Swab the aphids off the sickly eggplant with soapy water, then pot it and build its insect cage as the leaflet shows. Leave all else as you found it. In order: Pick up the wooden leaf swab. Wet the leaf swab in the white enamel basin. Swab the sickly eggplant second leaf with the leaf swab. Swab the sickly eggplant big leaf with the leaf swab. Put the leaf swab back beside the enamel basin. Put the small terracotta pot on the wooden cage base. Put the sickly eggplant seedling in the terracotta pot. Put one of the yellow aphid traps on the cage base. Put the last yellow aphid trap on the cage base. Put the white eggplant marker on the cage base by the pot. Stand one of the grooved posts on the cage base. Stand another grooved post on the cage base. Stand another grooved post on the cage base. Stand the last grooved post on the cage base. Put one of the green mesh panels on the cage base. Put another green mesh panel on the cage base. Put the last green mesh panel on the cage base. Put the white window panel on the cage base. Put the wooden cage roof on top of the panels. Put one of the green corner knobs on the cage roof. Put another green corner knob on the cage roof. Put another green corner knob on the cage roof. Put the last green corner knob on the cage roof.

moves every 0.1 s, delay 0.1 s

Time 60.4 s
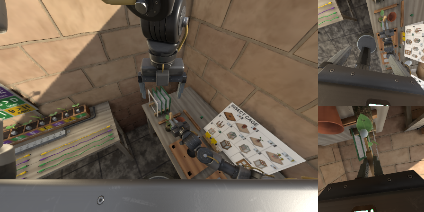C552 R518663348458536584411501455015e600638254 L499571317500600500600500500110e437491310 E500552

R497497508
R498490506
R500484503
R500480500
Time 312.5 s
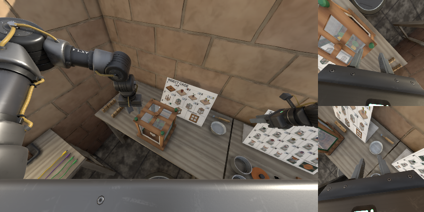C552 R620621324479587546591499542038e656552238 L461628339500600501400500500046e407533331 E500552

B551500499
B557500499
B558500499
B555500499
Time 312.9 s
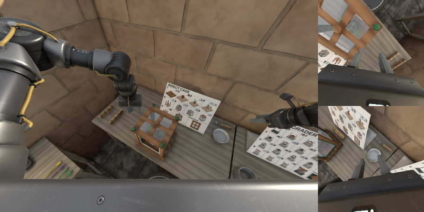C552 R620621323479587545591500542038e656552237 L461629338500600500400500500046e407533329 E500552

B545500499
B532500499
B516500500
hold
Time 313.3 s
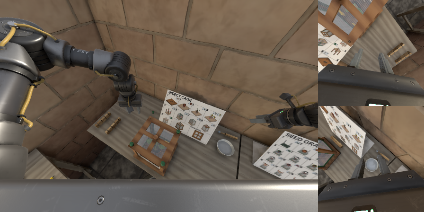C552 R620622322479587545591500542038e656552233 L461629338500600499400500500046e407533325 E500552

hold
hold
hold
hold
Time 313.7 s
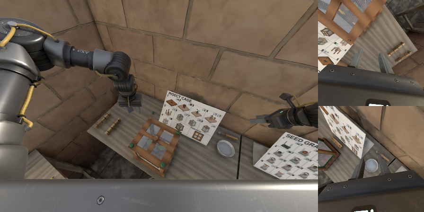C552 R620621323479587545591500542038e656552236 L461628339500600500400500500046e407533328 E500552

L503499509500497500500
L506497513501493499500
L509505517504485497500
L510517519506477496500
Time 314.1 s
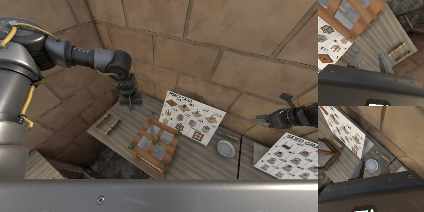C552 R620621323479587545591500542038e656552235 L463629343501600502401502489046e408534328 E500552

L508524520506473495500
L506525521506472493500
L506525520506471492500
L506524518505471492500
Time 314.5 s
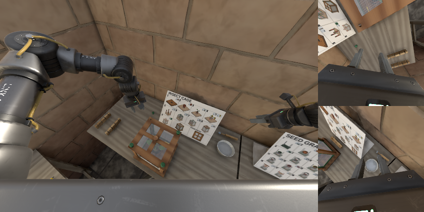C552 R620621323479587545591500542038e656552235 L466637350507599511410511457046e408545329 E500552

L506524517505471492500
L506525517505472491500e497524500
L506525517504472490500
L505524517503473489500
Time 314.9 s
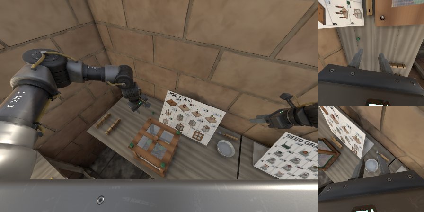C552 R620621323479587545591500542038e656552235 L469647357512597521437523426046e407555329 E500552

L505525517503472488500
L506525517503472488500
L507525516503473487500
L508523516502474487500
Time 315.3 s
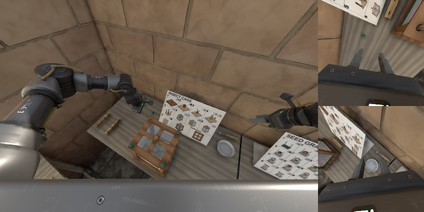C552 R620621323479587545591500542038e657552235 L471658364517594530475533409046e405568327 E500552

L507524515502474486500
L506523516502474485500
L505524517501474485500e499529491
L505523518500475484500e501528491
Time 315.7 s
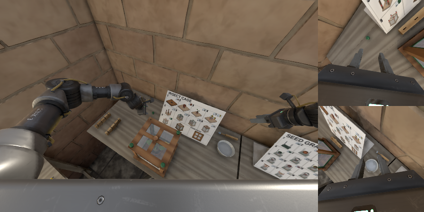C552 R620621323479587545591500542038e656552235 L474667371523589539517536408046e404581324 E500552

L507524516500475483500e501531488
L506525513500476483500e500533486
L507525513500476482500e503533485
L507524515500477482500e506532485
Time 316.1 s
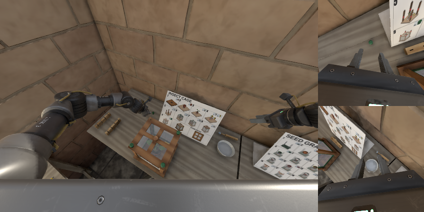C552 R620621323479587545591500542038e656552235 L476678377527584547555527421046e406594319 E500552

L507524517500477481500e509532485
L507525518499478481500
L507525517499482484500
L507523514500488488500
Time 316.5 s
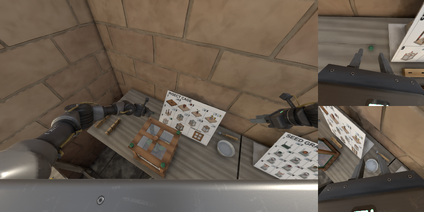C552 R620621323479587545591500542038e656552235 L479689385532576556584505446046e411606313 E500552

L506516509500494493500
L504509505500498497500
L503503503
hold
